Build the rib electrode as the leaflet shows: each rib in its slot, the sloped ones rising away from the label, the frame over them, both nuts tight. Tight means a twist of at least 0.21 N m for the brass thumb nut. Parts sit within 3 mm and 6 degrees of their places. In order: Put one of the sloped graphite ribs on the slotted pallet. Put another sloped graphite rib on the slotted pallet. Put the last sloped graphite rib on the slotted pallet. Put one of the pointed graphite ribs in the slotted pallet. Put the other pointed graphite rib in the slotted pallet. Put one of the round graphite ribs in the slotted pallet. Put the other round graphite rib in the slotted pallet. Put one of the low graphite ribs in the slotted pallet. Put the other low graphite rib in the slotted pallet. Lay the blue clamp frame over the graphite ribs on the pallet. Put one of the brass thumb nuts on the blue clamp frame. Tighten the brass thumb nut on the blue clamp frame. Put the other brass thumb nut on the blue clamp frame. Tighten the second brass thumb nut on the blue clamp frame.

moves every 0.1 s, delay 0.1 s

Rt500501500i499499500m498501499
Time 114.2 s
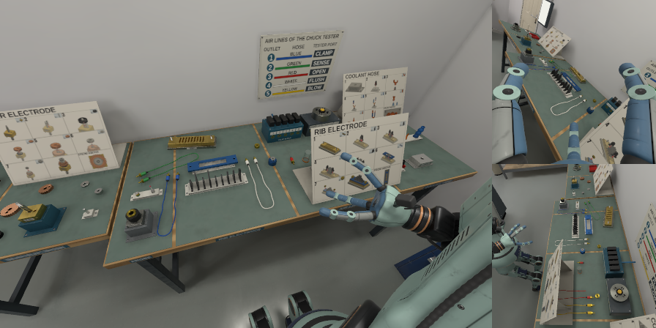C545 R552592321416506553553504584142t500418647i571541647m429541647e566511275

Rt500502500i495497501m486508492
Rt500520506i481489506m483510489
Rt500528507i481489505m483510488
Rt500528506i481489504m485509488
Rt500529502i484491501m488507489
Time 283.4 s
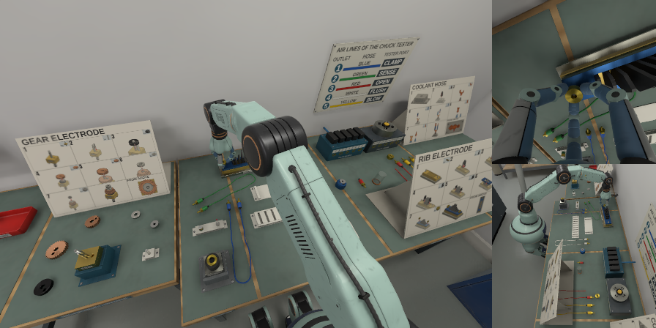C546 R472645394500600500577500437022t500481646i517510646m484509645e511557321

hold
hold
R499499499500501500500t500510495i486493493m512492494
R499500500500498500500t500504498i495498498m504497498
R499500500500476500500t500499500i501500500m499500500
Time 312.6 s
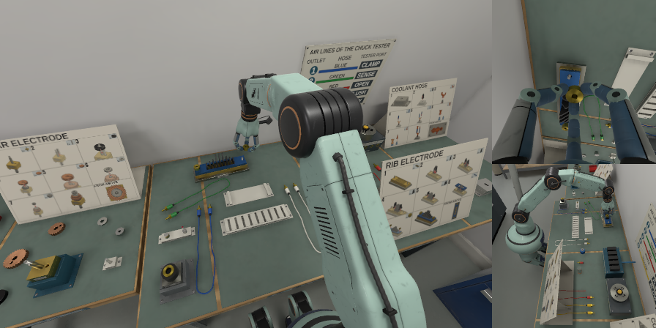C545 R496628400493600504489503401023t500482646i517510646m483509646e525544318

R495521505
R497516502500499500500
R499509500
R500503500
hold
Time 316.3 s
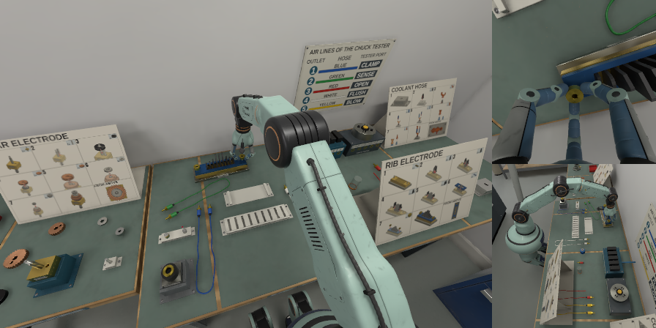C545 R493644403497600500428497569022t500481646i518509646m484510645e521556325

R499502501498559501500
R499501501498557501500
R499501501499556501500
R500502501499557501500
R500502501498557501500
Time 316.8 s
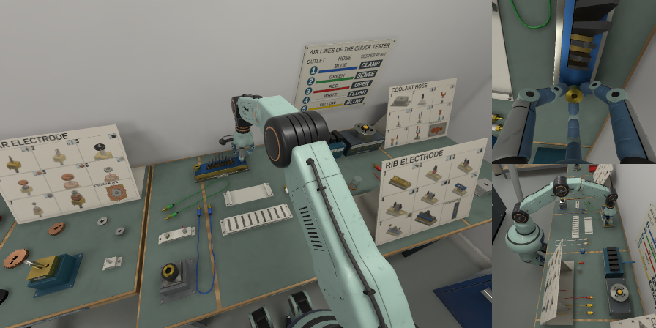C545 R493645403497600500518500598022t500481646i517509646m484509645e521556325

R500501501498557501500
R500501501499557501500
R500502501499557500500
R500501502498558501500
R500501502499557501500
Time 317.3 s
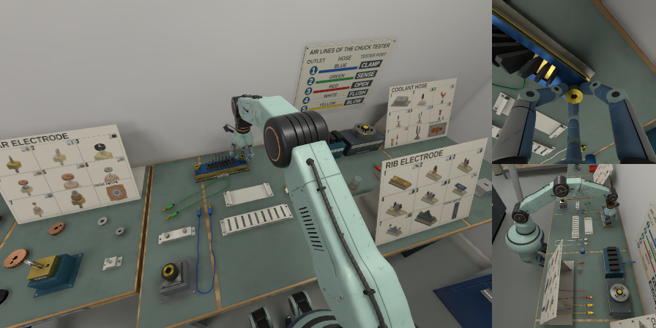C545 R493645403497600500595503530022t500481646i517510646m483509645e521556325

R500502501499558500500
R500502501498558501500
R500501501498556501500
R500501501499552500500
R500502501500532500500
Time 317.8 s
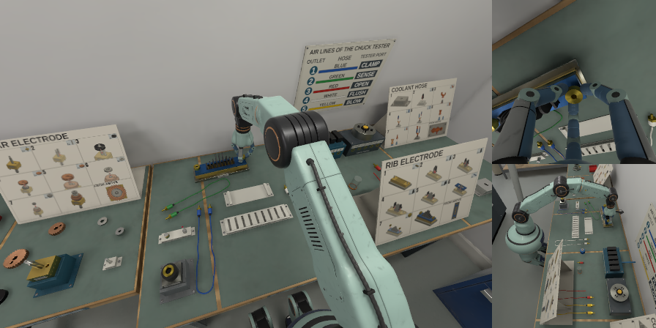C545 R493645403496600500572502431022t500481646i516510646m483509646e522556325

R500501501500512500500
hold
R500502501500500500500
R500500500
hold
Rt500513494i482489489m517493492
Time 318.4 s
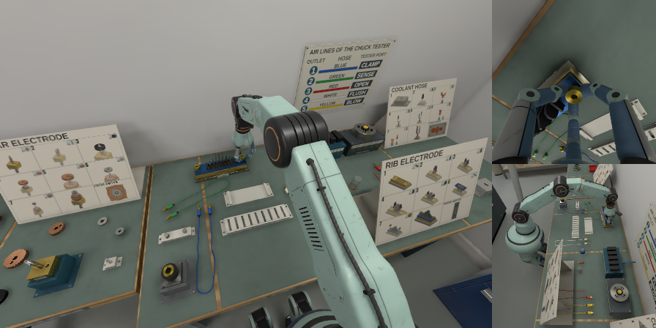C545 R493645403497600500557502418022t500481645i516510646m483509646e521556325

hold
Rt500511495i485491491m515494493
R500501501500501500500t500505498i493496497m506497498
R501502501t500499500i500501500m499500500
R501502501500482500500t500497500i502501500m498501500
R500502500501457499500t500496500i503501500m497501500
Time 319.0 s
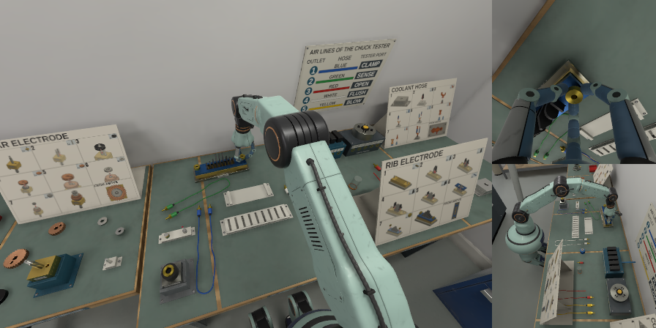C545 R493645403497600500559502419025t500480646i517511646m481510646e522556325

R500501500502444499500
R500499500502443500500
R500499500502443500500i501501500m500501500
R500500500502443499500t500499500i502501500m500501500
R500500500502442499500t500498501m499502501
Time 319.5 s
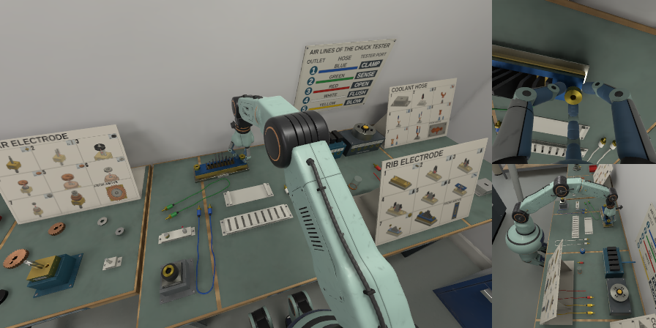C545 R493645403497600501598503521031t500477646i520512646m479511646e521556325

R500500500501443499500i502500501
R500500500501441499500
R500500500502442500500
R500500500502443500500
R500499500502443499500
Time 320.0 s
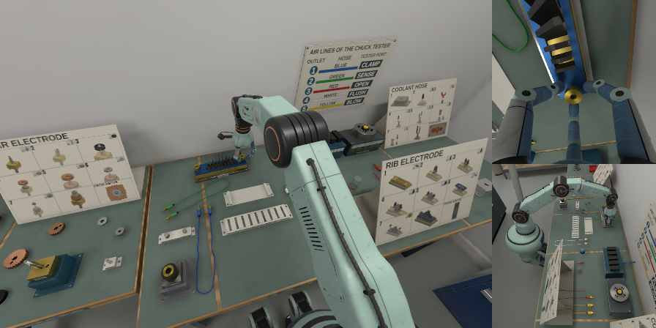C545 R493645403496600501536501593034t500475647i522512647m478512647e522556325

R500500500501442499500
R500500500501441499500
R500500500502443499500
R500499500502442499500
R500500500502442499500
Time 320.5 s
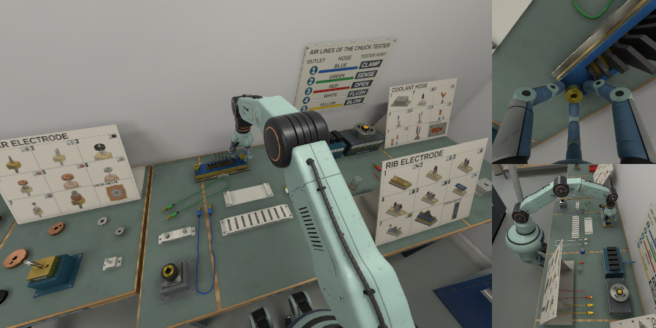C545 R493645403497600500426497567034t500475647i522512647m478512647e521556325

R500500500502442499500
R500500500501443499500
R499500500501442499500
R499500500502443500500
R500499499502442500500
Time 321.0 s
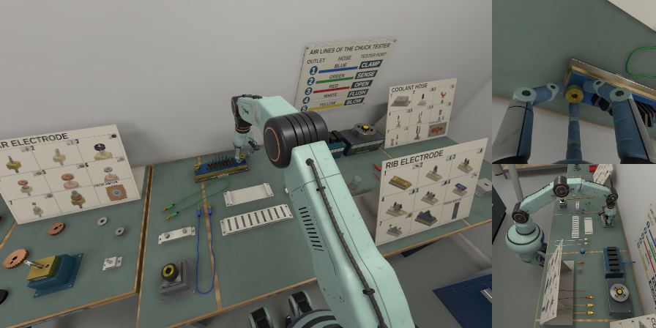C545 R493645403497600500403497475034t500475647i522512647m478512647e521557325

R501499499502442499500
R500500500502443499500
R499500500502442499500
R500500500502444499500
R500500500501462499500
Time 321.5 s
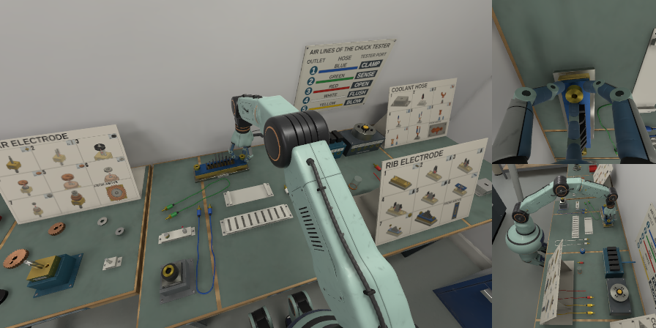C546 R493644403497600500479500402034t500475647i522512647m478512647e521556324

R500500500500486500500
R500500500500497500500
hold
Rt500504500i496498500m504498500
R500500500500501500500t500505500i495498500m505497500
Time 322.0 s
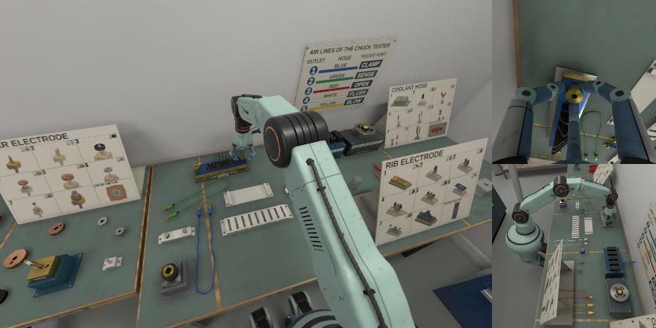C545 R493644403497600500502500400033t500476647i522512647m479512647e521556325

Rt500505500i495498500m505497500
R500500500500502500500t500505500i495497500m504497500
R500500500500504500500t500504498i493496497m507496497
R500500500500507500500t500510495i486492492m514492492
R500500500500512500500t500513493i482490489m518490489
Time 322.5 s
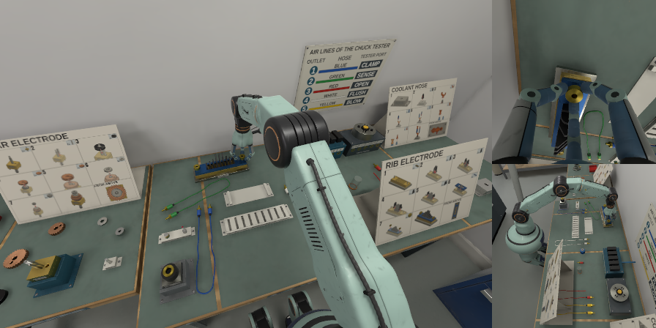C545 R493644403497600500497500400024t500480647i518510647m483510647e521556325

R500500500499528501500
R500499500499545501500t500513494i482491490m517490490
R500499500498553501500i481491490
R500499500498556501500
R500499500498557501500
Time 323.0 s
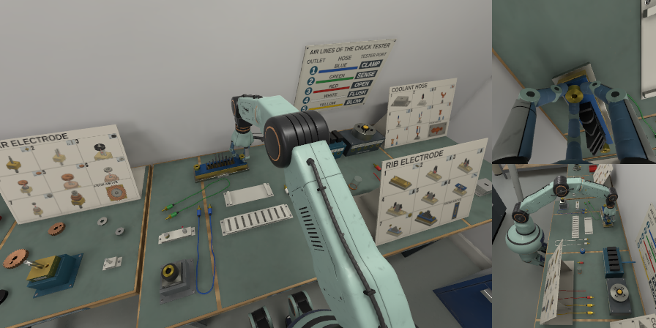C546 R493645403496600500432498426022t500481646i517509646m484509646e522556324

R500499500498557500500
R500500500498555500500
R500500500499557501500
R500499500499557501500
R499499500498556501500
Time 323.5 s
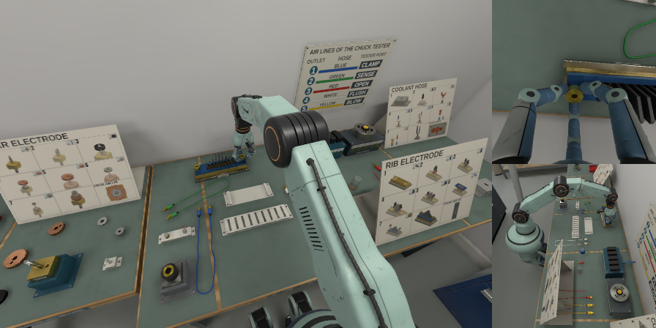C545 R493645403497600501403497524022t500481646i517509646m484509646e521556325

R499500500498557501500
R499500500498557501500
R499499500499557501500
R499499500499556501500
R499500500499556501500
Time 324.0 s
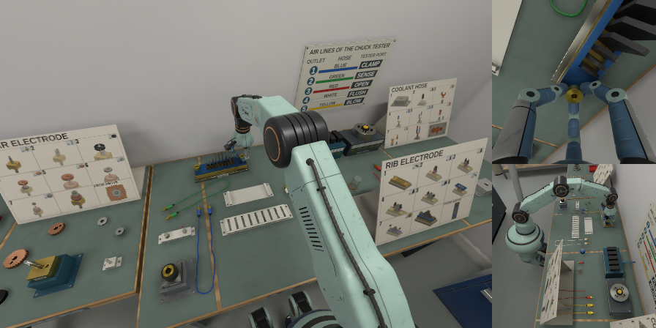C545 R493645403497600500486499599022t500481646i517509646m484509646e521556325

R499500501498556501500
R499499501498556501500
R499499501499556501500
R499500501499557501500
R499500501499557501500
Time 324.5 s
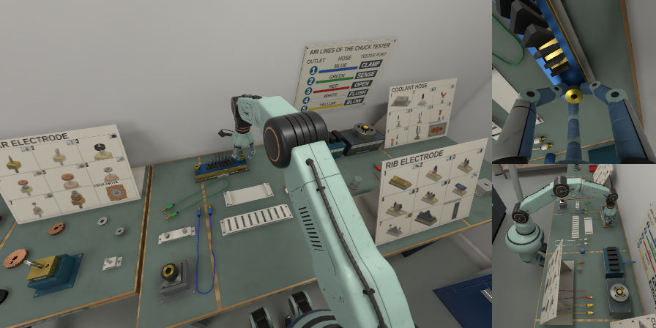C545 R493645403497600500573502569022t500481646i517509646m483509646e521557325

R500499501499556501500
R500499501499557501500
R500500501499556501500
R500500501499556501500
R500499501499556501500
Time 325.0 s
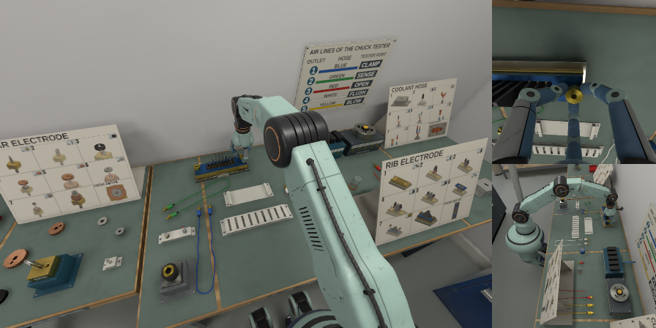C545 R493645403497600500591503459022t500481646i517510646m483509646e522556325

R500499501498554500500
R500500501499538500500
R500500501500515500500
R500499500
hold
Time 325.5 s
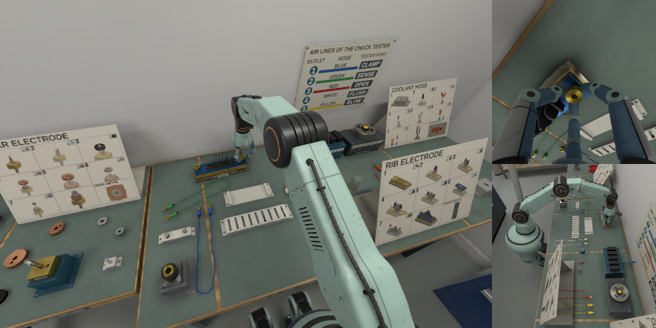C545 R493645403497600500556502417022t500481646i517510646m483509646e521556325

Rt500511495i484492492m515491492
R500499500500501500500t500505498i493496497m507496497
R500500501500500500500t500499500i501500500m499500500
R500500501501482500500t500497500i502501500m498501500
R500500500501458500500t500495500i504502500m496502500
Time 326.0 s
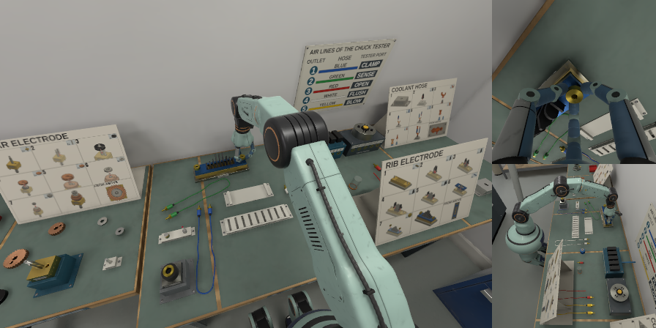C545 R493645403497600500559502420025t500480646i518511647m482510647e521557325

R500500500501445500500
R500500500502442499500t500498500
R500500500502443499500t500499500
R500500500502442500500t500499500m499501500
R500500500502442500500
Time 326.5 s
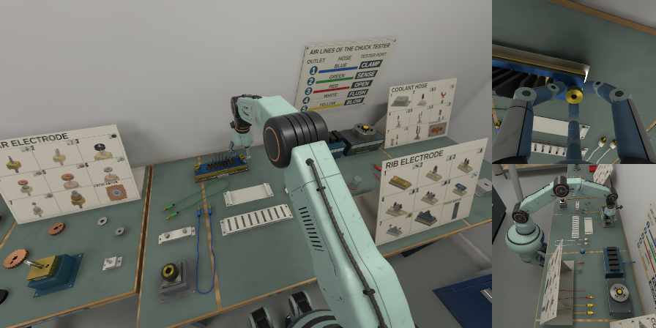C545 R493645403497600500599503510033t500476646i522512647m479512647e521556325

R500500500502442499500
R500500500501442499500
R500500500501443499500
R500500500502441499500
R500500500502443499500
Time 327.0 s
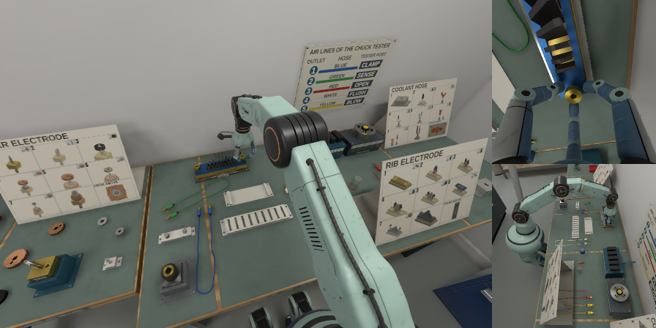C546 R493645403497600501525500597034t500475646i522512647m478513647e521556325

R500500500501443499500
R500500500501442499500
R500500500502443500500
R500499500502443500500
R500499500501442499500
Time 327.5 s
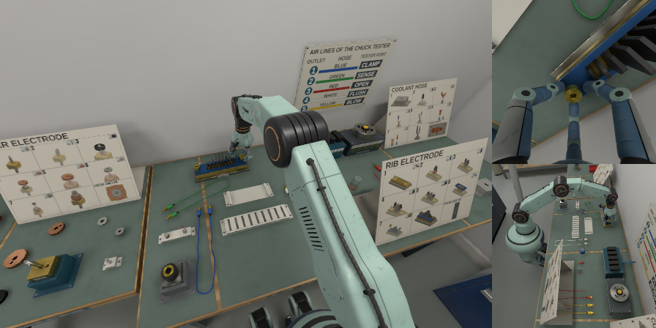C545 R493644403496600501425497567034t500475646i522512647m478513647e521556325

R500500500501442499500
R500501500502443499500
R500500500502443499500
R500499499502442499500
R500500500502442499500
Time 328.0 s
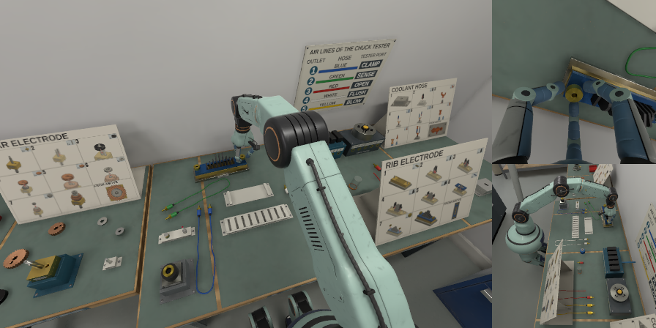C545 R493644403497600500404497474034t500475646i522512647m478513647e521556325

R500500500502443499500
R500500500501443499500
R500500500501442500500
R500500500502443500500
R500500500502463500500
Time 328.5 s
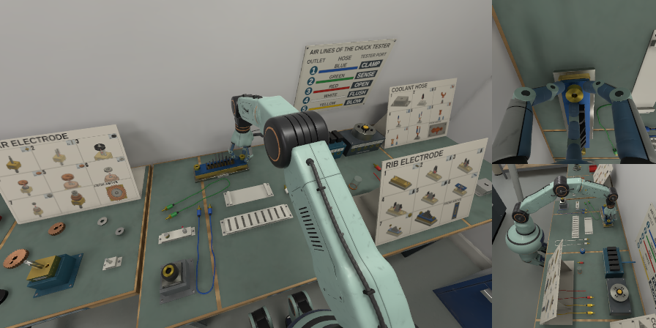C545 R493644403496600500479499402034t500475646i522512647m478513647e521556325

R500500500501485500500
R500500500
hold
Rt500503501i496498500m503498500
R500500500500501500500t500504501i495497500m505497500
Rt500505500
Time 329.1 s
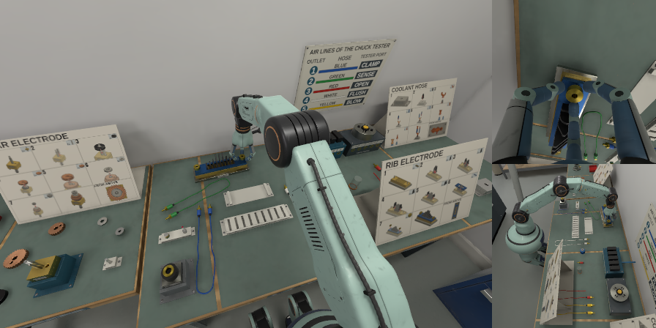C545 R493644403496600501503501400033t500476646i521512647m478512647e522556324

R500500500500502500500t500506500i498499500m505497500
R500500500500504500500t500503499i495497498m504498498
R500500500499507500500t500507497i489494495m509495495
R500500500499512500500t500509495i486492493m512493493
R500500500499528500500i486493493
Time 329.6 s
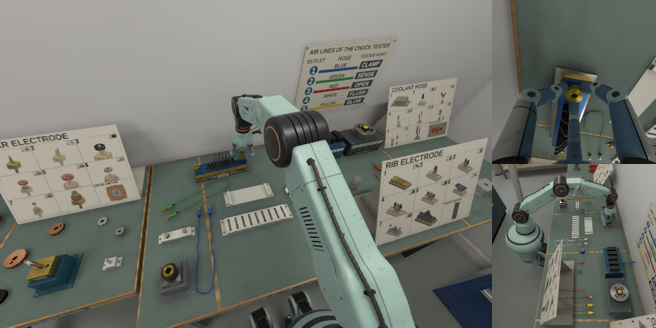C545 R493644403496600500494500400024t500481647i518510647m483510646e522556325

R500500500499545500500i486493493
R500499500499554501500t500510495i485493492m512492493
R500499500498556501500t500511495i483492491m514491492
R500499500498557501500t500513494i481491490m516490491
R500499500498556501500i481490489m517490490
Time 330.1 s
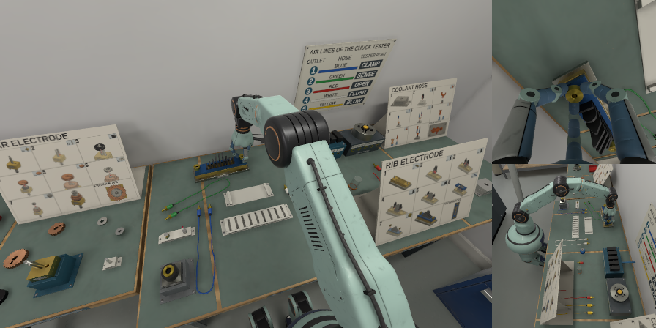C545 R493645403497600500424498435023t500481646i517509646m483509646e521556325

R499499500498557501500
R499499500498557501500
R499499500498556500500
R499499500498557500500
R499499500499556501500
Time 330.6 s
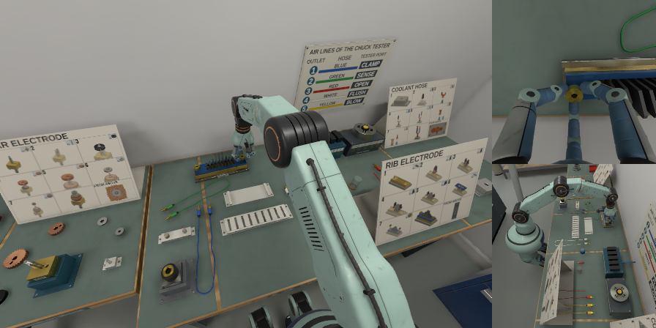C546 R493645403497600500406497535022t500481646i518509646m484509646e521556325

R499499500499556501500t500514493i480492489m516491491
R499499500499556501500
R499499500499557501500
R499499501499557501500
R499499501498557501500
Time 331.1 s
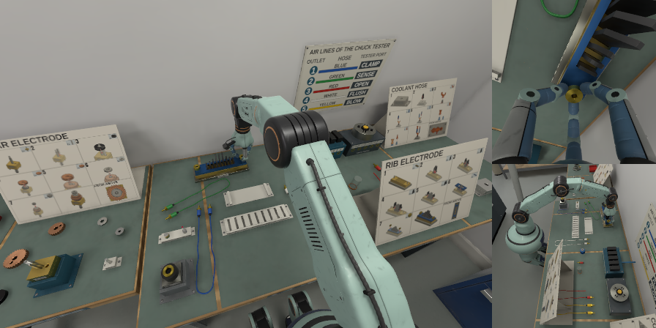C545 R493645403497600500485499599022t500481646i517510646m483509646e521556325

R499499501499556501500
R500499501499557501500
R500499501499556501500
R500499501499557501500
R500499501499556501500i482490490
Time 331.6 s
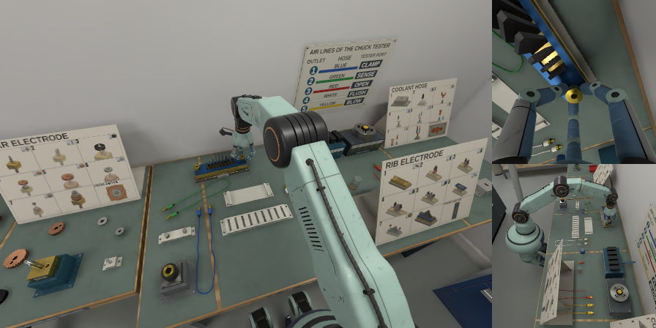C545 R493645403497600500586502551022t500481646i516510646m483509646e521556325

R500499501499556501500
R500499501499556501500
R500499501499557501500
R500499501499557501500
R500499500499554501500
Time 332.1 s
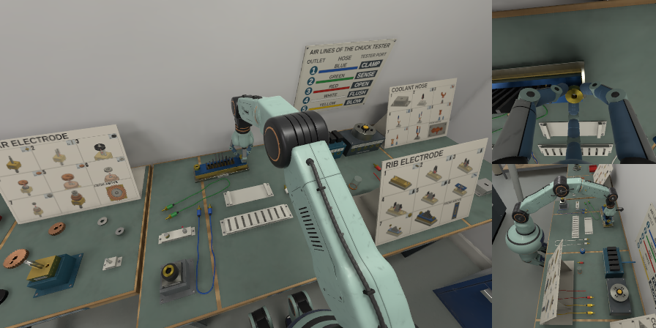C545 R493645403497600500586503449022t500481646i517510646m483509646e521556325

R500499500499538500500
R500499500499515500500
Rt500512494i483491491m516492492
Rt500509496i487493493m512494494
hold
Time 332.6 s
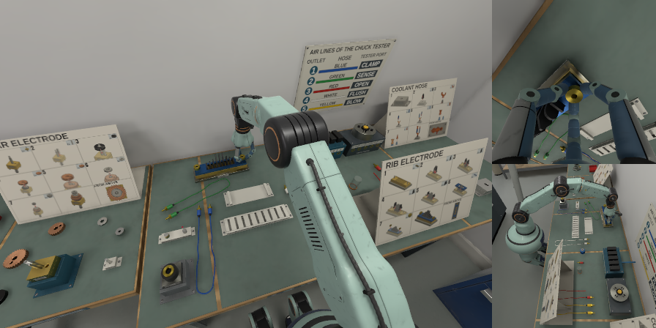C546 R493645403497600500556502417023t500481646i517510646m483509646e521556325

hold
Ri486493493m511494495
hold
R500498500
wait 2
R500499500500501500500t500505498i492496496m507496497
R500499500501498500500t500501500i499499500m501499500
R500499500501477500500t500498500i501501500m499501500
R500499500501455500500t500496500i503502500m497502500
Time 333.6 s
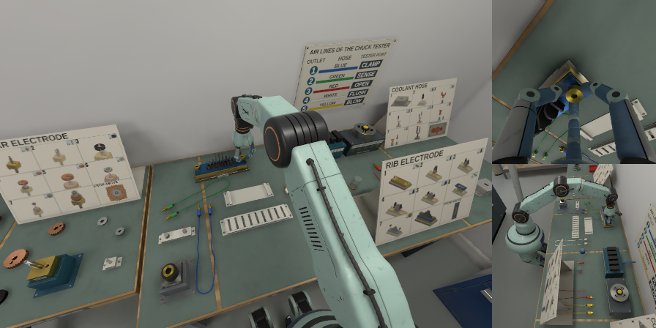C545 R493645403497600500561502421025t500480646i518511647m482510647e521556325

R500500500502445499500i503501499m497502499
R500500500502442499500
R500500500502441499500t500499500i502501500
R500500500501441500500t500499500m499501500
R500500500501442500500t500498500m499501501
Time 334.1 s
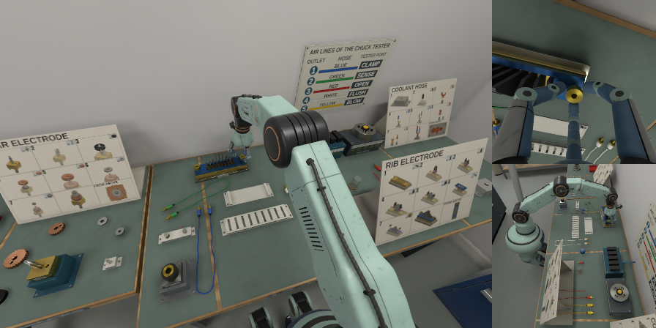C545 R493644403497600500597503525033t500476646i521512646m479512646e521556325

R500500500502443499500
R500500500502442499500
R500500500502441499500
R500500500502442499500
R500500500501442499500
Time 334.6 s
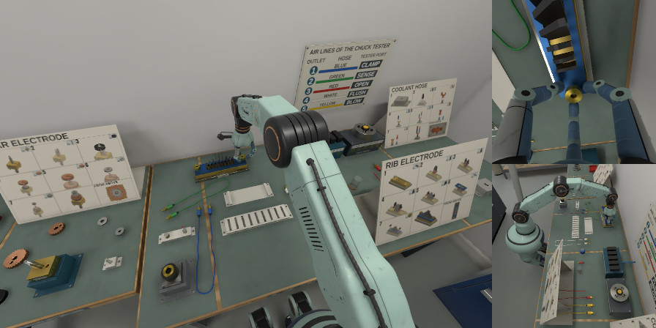C545 R493644403497600501522500598035t500475646i522512646m478513647e521556324

R500500500501442499500
R500500500501442500500
R500500500502443500500
R500500500502443499500
R500500500502442499500
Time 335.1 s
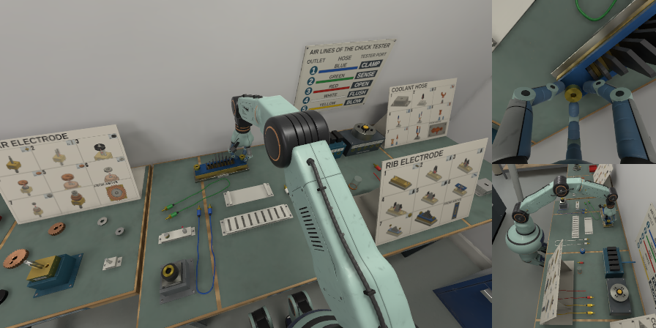C545 R493644403497600501423497564035t500475646i522512646m478513647e521556324

R500500500502443499500
R500500500502442499500
R500500500501442499500
R500500500501442499500
R500500500502441499500
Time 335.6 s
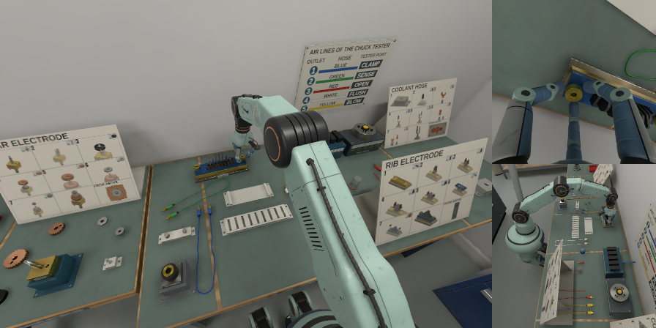C545 R493644403497600500408497460035t500475646i522512646m478513647e521556325

R500500500502443499500
R500500500502442499500
R500501500502441500500
R500500500501447500500
R500500500501467499500
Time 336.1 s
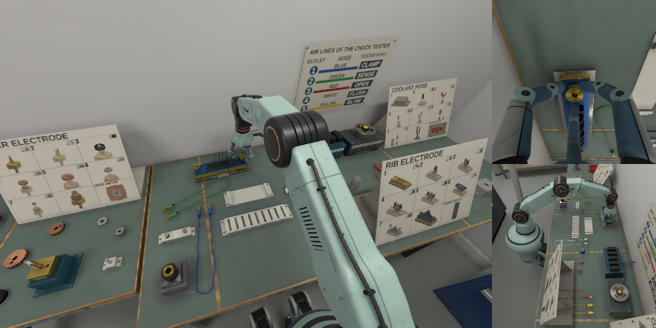C545 R493644403496600500492500400035t500475646i522512646m478513647e521556325

R500500500501489500500
R500500500500498500500
hold
hold
hold
hold
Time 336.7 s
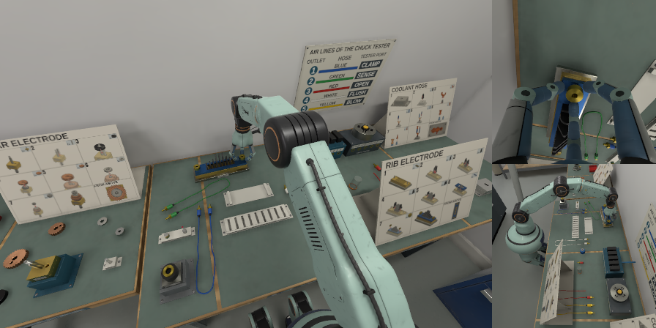C545 R493645403497600500502500400035t500475646i522512646m478513647e521556325

hold
R500501500
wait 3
Rt500504500i496498500m505498500
R500500500500501500500
R500500500500503500500t500504500i496498500m505497500
R500500500500505500500t500504500i496498500m504497500
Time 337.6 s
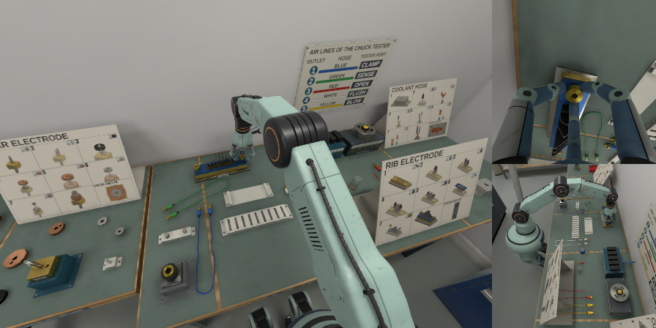C545 R493645403497600500501500400028t500478646i519511647m482511647e521556325

R500500500500508500500t500504500i501500500m501499500
R500500500500514500500t500502499i495497498m505497498
R500500500499531501500t500508496i488493494m512492493
R500500500498547501500t500513494i480490490m518488489
R500500500498555501500t500514493i480491489m518489489
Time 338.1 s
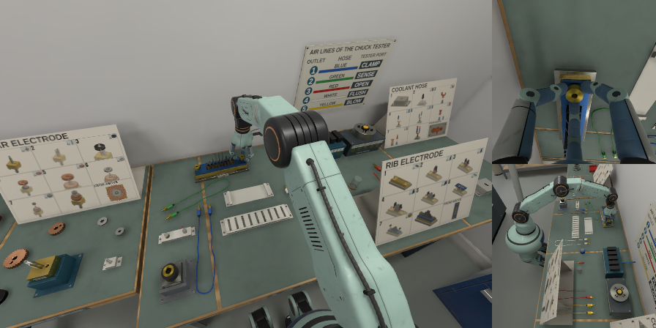C545 R493645403496600500463499407023t500481646i518509646m484510646e522556325

R500499500499555500500
R500499500498556500500
R499499500498557501500
R499499500499557501500
R499499500499557501500
